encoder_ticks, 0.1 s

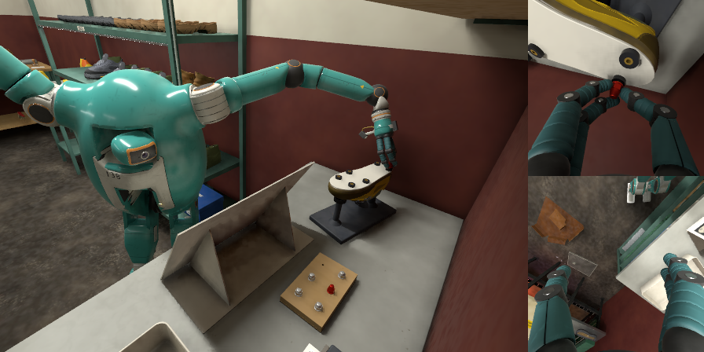R joints -4 147 35 84 -36 101 114, 365 -306 468, 0 0 -100, 0 100 0, 126, tips 0 -75 146, 12 74 147, -12 74 147. L joints 101 145 -120 63 -37 58 57, 95 831 201, 56 17 -81, -63 72 -28, 3, tips 0 13 145, 12 -13 147, -12 -1 144. Torso joints 477. Base. Camera 849 334 600, -86 8 -51, 7 100 4
1999,3717,2446,3000,1643,3201,3344,126,0,-75,146,12,74,147,-12,74,147,3192,3694,678,2766,1623,2711,2697,3,0,13,145,12,-13,147,-12,-1,144,477,0,0,2048

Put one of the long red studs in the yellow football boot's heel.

2000,3716,2445,3001,1643,3202,3344,126,0,-75,146,12,74,147,-12,74,147,3187,3700,681,2777,1621,2707,2699,0,0,8,143,12,-3,144,-12,1,143,477,0,0,2048
